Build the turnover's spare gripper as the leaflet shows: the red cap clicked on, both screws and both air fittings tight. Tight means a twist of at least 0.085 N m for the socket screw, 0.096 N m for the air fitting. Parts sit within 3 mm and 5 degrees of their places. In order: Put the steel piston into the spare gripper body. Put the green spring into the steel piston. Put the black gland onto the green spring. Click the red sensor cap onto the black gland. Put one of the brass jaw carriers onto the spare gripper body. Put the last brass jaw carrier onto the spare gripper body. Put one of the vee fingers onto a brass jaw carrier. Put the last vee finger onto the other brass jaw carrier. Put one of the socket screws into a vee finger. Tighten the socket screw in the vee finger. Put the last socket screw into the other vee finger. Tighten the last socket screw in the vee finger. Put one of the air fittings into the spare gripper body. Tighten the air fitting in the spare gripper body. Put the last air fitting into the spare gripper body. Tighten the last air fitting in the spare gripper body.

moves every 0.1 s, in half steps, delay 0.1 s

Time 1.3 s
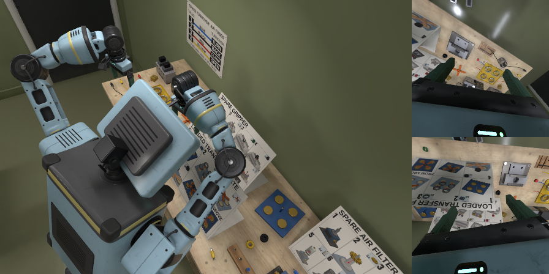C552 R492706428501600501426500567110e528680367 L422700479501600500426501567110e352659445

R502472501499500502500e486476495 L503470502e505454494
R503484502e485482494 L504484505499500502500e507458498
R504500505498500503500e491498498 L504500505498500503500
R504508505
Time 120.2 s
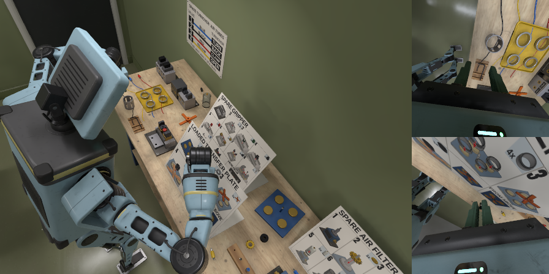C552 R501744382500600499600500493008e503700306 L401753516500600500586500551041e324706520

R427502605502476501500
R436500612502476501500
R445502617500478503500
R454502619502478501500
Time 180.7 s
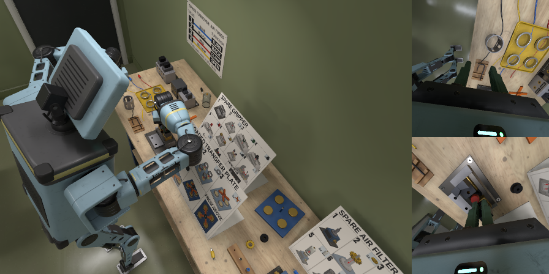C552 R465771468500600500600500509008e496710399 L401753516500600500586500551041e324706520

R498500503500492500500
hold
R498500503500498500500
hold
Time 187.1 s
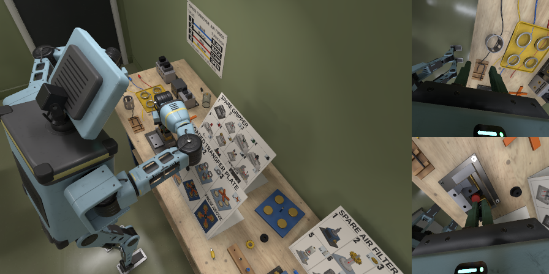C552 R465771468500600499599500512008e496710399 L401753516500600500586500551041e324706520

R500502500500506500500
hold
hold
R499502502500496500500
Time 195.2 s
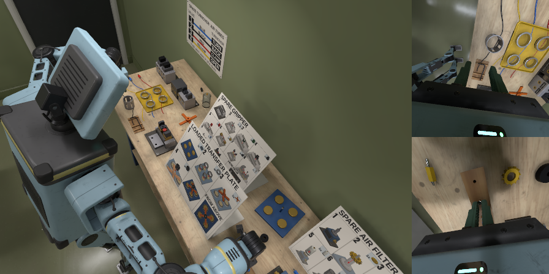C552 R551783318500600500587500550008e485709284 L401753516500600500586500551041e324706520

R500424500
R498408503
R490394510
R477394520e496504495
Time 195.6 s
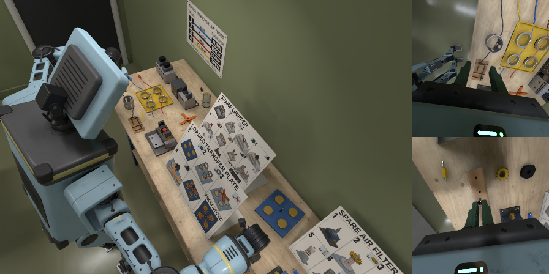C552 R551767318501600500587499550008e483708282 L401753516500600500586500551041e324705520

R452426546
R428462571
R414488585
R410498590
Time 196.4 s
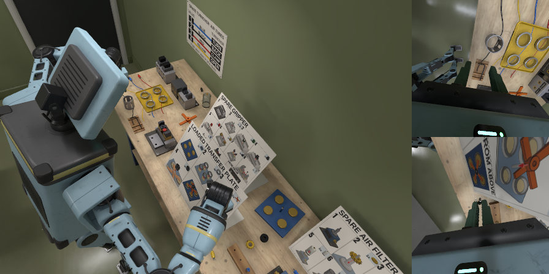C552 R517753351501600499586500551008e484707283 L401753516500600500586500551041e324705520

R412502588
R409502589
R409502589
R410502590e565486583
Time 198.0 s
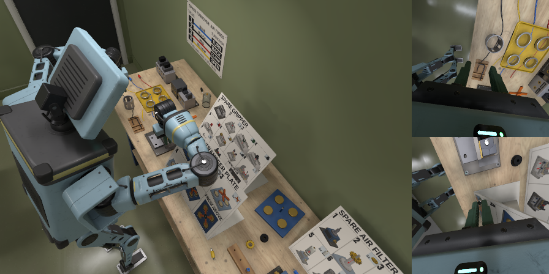C552 R469753444500600499586500551008e507700378 L401753516500600500586500551041e324705520

R473500620
R472502618
R475508602
R482518579
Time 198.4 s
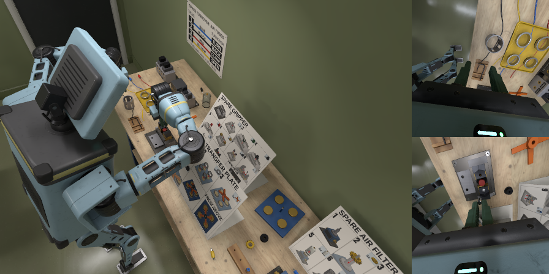C552 R463754466500600499586501551008e498701395 L401753516500600500586500551041e324705520

R493528545
R502532517
R506522502
hold
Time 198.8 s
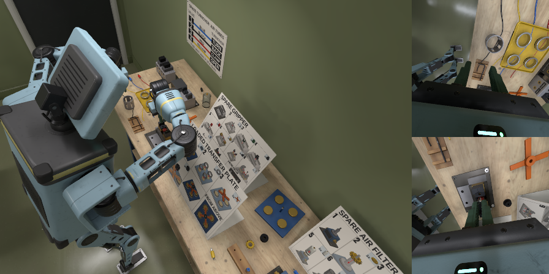C552 R461759475500600500586500551008e491704404 L401753516500600500586500551041e324705520

hold
R500500500
R500502500500502500500
R500504500500508500500
R498510499500514500500
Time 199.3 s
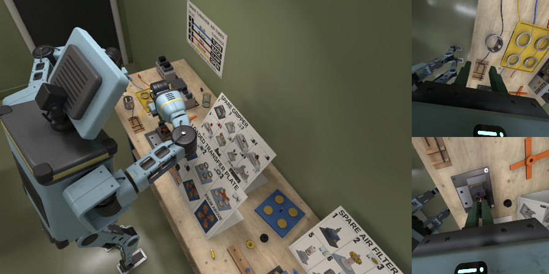C552 R461760475500600500587500549008e491704404 L401753516500600500586500551041e324705520

R498520499500514500500
R500528500502510501500
R500526500
R500518500
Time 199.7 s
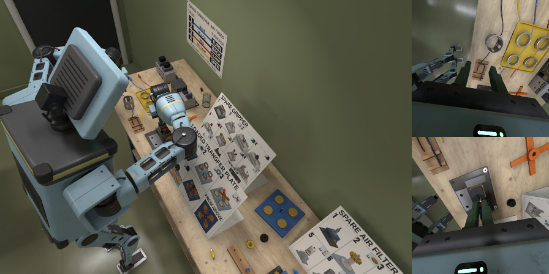C552 R461765475500600500591500542008e491707404 L401753516500600500586500551041e324705520

R500508500
hold
hold
R497502500
hold
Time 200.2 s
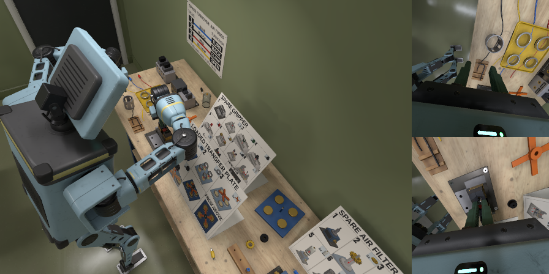C552 R461766475500600500591500542008e491708404 L401753516500600500586500551041e324705520

R497504500
R500504500
R500506500
R500508500
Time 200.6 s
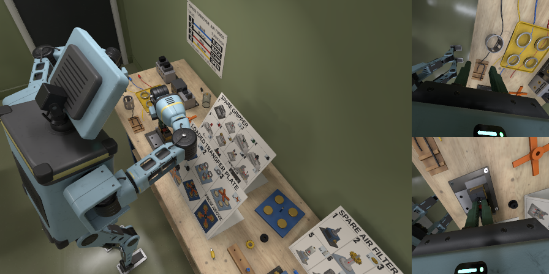C552 R461767475500600500591500542008e491708404 L401753516500600500586500551041e324705520

R500510500
R500512500
R500508500
hold
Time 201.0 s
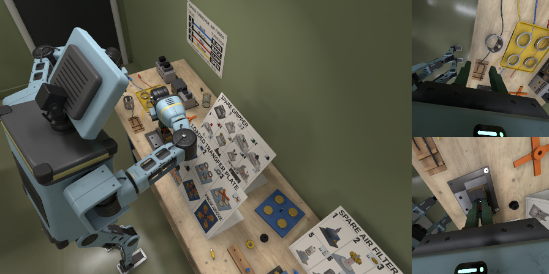C552 R461769475500600500591500542008e491709404 L401753516500600500586500551041e324705520

hold
hold
hold
R500502500497504500500
R500504500497522500500
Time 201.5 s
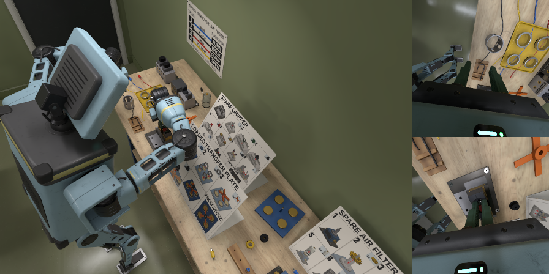C552 R461770475500600500591500541008e491709404 L401753516500600500586500551041e324705520

R498504499500538500500
R498500499501528498500
R500500500
hold
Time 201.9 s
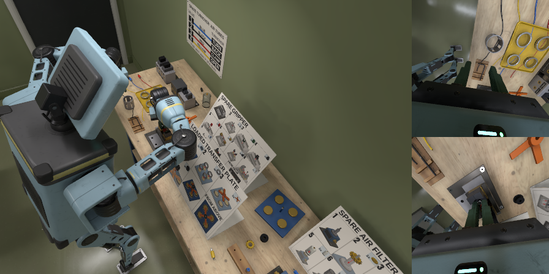C552 R460770474500600500597500523008e491710404 L401753516500600500586500551041e324705520

hold
R500500500500500500510
R500500500500500500507
hold
hold
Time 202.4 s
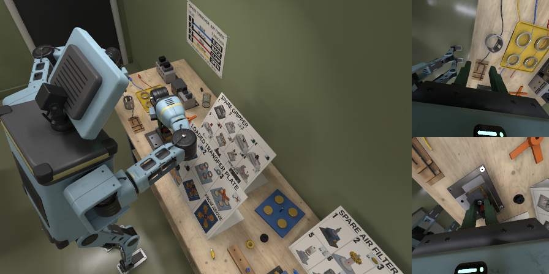C552 R460770474500600500597500523015e491710404 L401753516500600500586500551041e324705520

R500496500
R500486500
R500484500
R500492500
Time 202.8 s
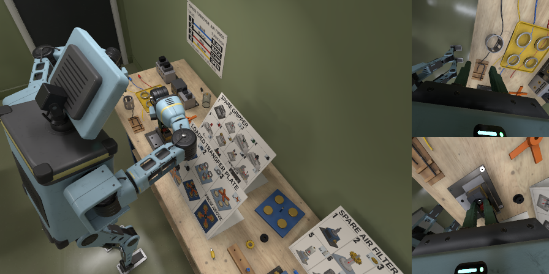C552 R460768474500600500597500523015e491708404 L401753516500600500586500551041e324705520

hold
hold
R500500500500500500485
hold
hold
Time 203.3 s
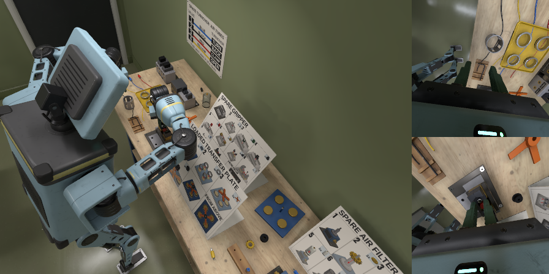C552 R460768474500600500597500523006e491708404 L401753516500600500586500551041e324705520

hold
R499502504
R498504509
R497506510
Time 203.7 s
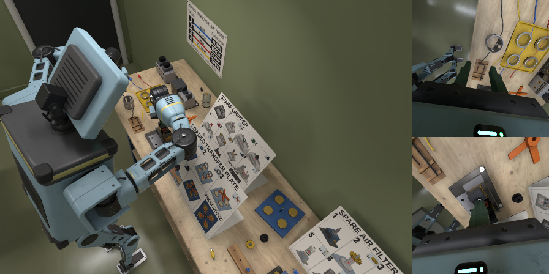C552 R460768475500600500597500523000e490708405 L401753516500600500586500551041e324705520

R498508506
R499508502502526501500
R501506498502574501500
R500506500499606502500e502496501
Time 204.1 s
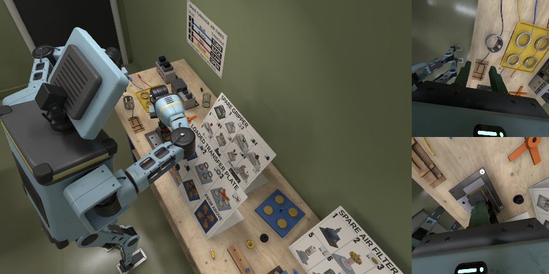C552 R460769476500600500599500516000e489709406 L401753516500600500586500551041e324705520

R500506500499618502500
R500506500500618500500
R500506500498620499500
R500506500499618502500
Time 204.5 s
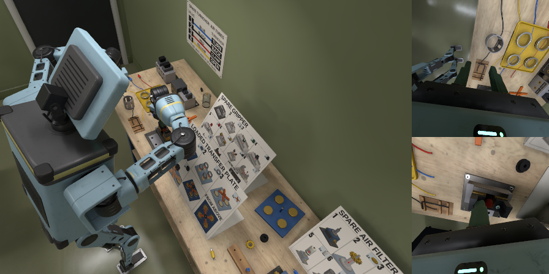C552 R460769476500600500571500429000e490708406 L401753516500600500586500551041e324706520

R500506500499618502500
R500506500500618500500
R500506500500618500500
R500506500499618502500
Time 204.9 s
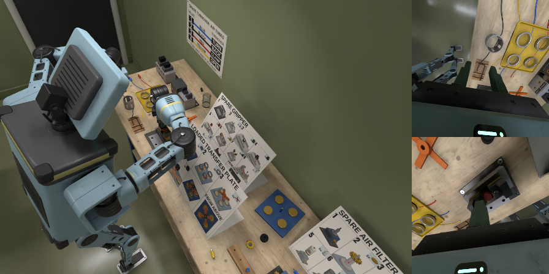C552 R460769476500600500490500401000e490708406 L401753516500600500586500551041e324706520

R500506500499618502500
R500506500500592500500
R500506500500544500500
hold
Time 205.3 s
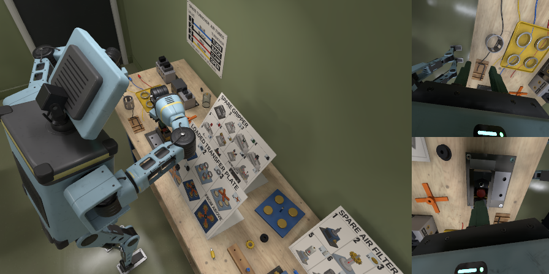C552 R460769476500600500428500430000e490708406 L401753516500600500586500551041e324706520

hold
R500500500
R500496500500492500500
R500496500500452500500
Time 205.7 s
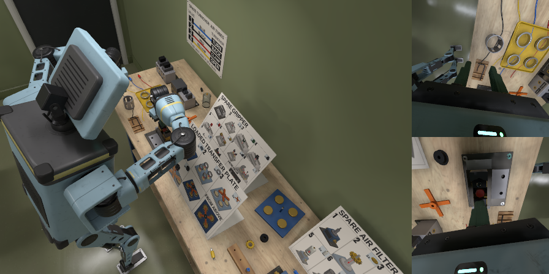C552 R460768476499600500427500432000e490708406 L401753516500600500586500551041e324706520

R501496498500408500500
R500498500500386500500
R502500501501382498500
R500500500501382498500
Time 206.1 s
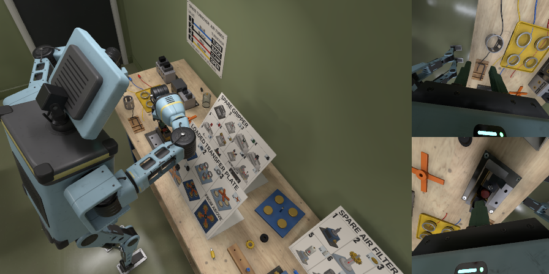C552 R460768476499600500495500400000e490708406 L401753516500600500586500551041e324706520

R500500500501380498500
R500500500500382500500
R500500500500382500500
R500500500500380500500
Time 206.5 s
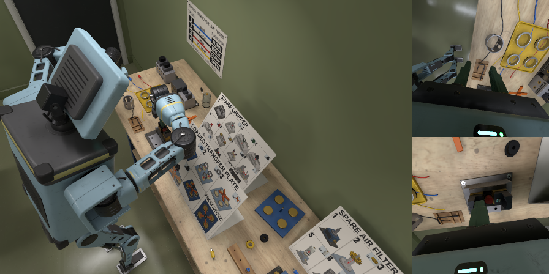C552 R460768476499600500567500425000e490709406 L401753516500600500586500551041e324706520

R500500500501382498500
R500502500501382498500
R500502500500382500500
R500500500500382500500
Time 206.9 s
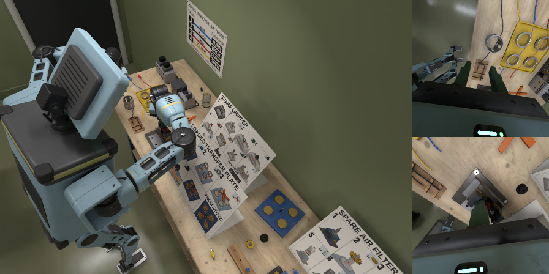C552 R460768476500600500599500516000e490709406 L401753516500600500586500551041e324706520

R500500500500382500500
R500500500500382500500
R500500500500382500500
R500500500500384500500
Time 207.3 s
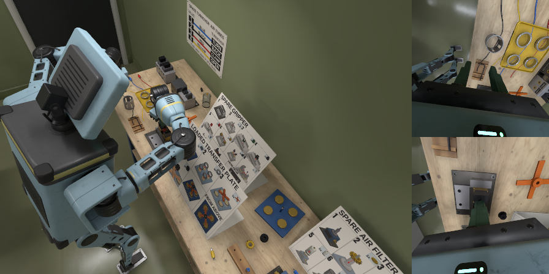C552 R460768476500600500549500587000e490709406 L401753516500600500586500551041e324706520

R500502500500382500500
R500502500500382500500
R500500500501382498500
R500500500501382498500
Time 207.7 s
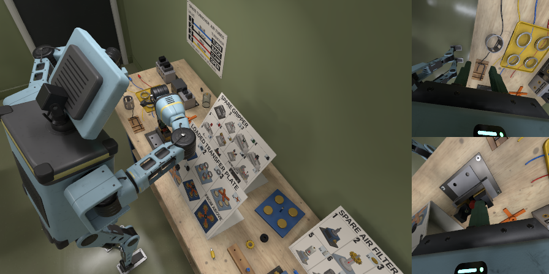C552 R460768476500600500464500593000e490709406 L401753516500600500586500551041e324706520

R500500500500380500500
R500500500500382500500
R500500500500382500500
R500500500500382500500
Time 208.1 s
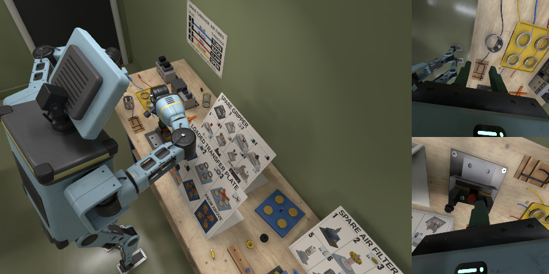C552 R460768476499600500404500529000e490709405 L401753516500600500586500551041e324706520

R500502500500392500500
R500506500501430498500
R500510500501484498500
R500508500500546500500e497496500
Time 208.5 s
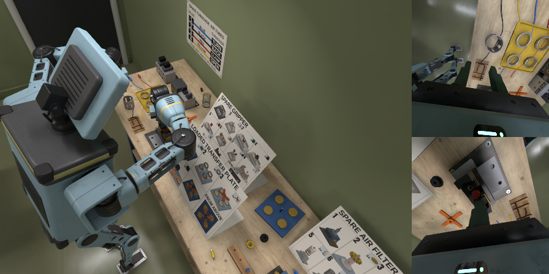C552 R460769476500600500402500480000e490710405 L401753516500600500586500551041e324706520

R500506500499594502500
R500506500499616502500
R500506500499620502500
R500506500500620500500
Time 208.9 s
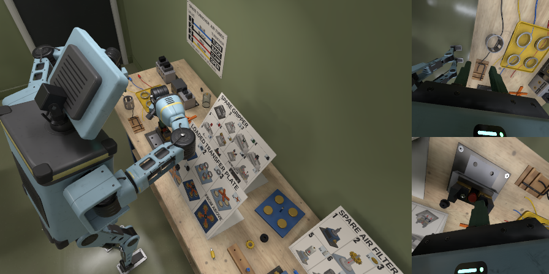C552 R460769476499600500410500544000e490709405 L401753516500600500586500551041e324705520

R500506500500622500500
R502506501499620502500
R502506501499620502500
R502506501500618500500
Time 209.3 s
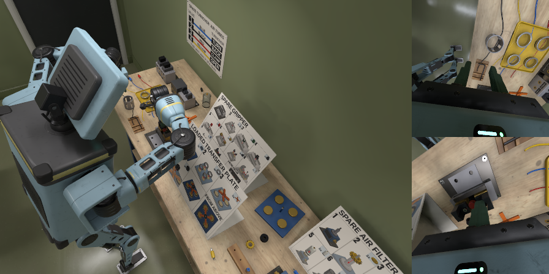C552 R460769476499600500489500599000e490709405 L401753516500600500586500551041e324705520

R502506501500620500500
R502506501500620500500
R502506501500622500500
R502506501500620500500
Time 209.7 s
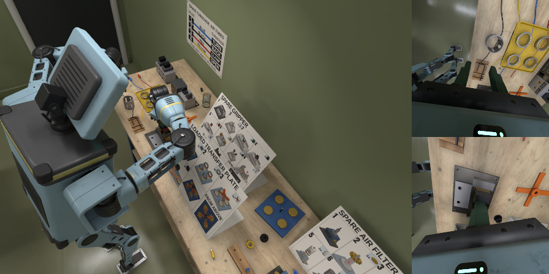C552 R460769476500600500570500571000e489710406 L401753516500600500586500551041e324705520

R502506501500620500500
R502506501500620500500e502496501
R503506500500620500500
R503506500500620500500
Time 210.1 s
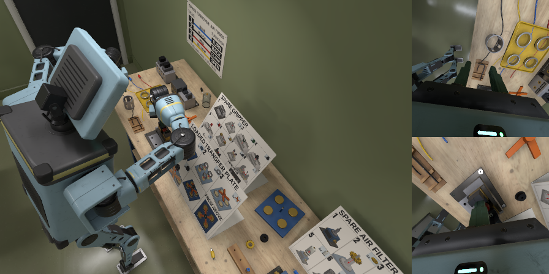C552 R460769476500600500600500501000e490709406 L401753516500600500586500551041e324706520

R503506500500620500500
R503506500499620502500
R503506500499620502500
R503506500498620499500
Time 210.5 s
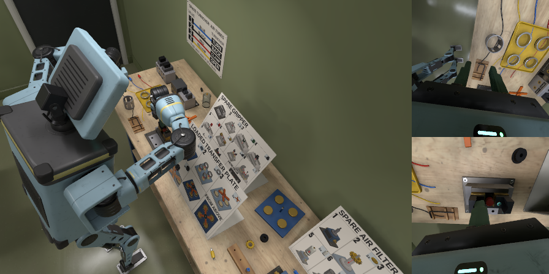C552 R460769476499600500554501416000e490709406 L401753516500600500586500551041e324706520

R501506498498620499500
R501506498500620500500
R501506498499620502500
R501506498499618502500
